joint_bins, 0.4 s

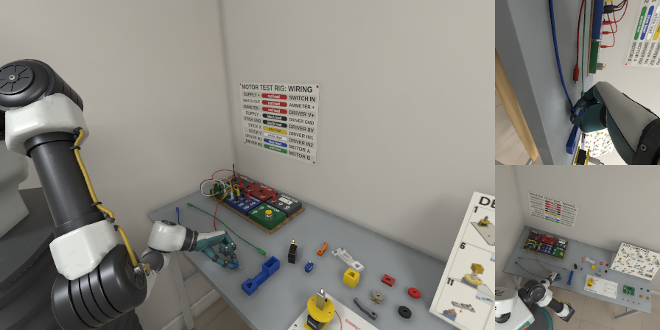R joints -42 18 101 -48 -73 55, 88 -474 16, -48 -59 -65, 77 -64 1, 0, tips 15 37 124, 16 59 126, 6 44 70, -10 40 62, -21 40 56. Torso joints 452. Base. Camera -463 -476 580, 91 -11 -41, -15 -99 -7

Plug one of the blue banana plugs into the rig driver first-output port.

116 132 168 104 93 128 0 127 125 129 127 132 130 128 128 126 128 129 127 127 129 127 128 128 128 128
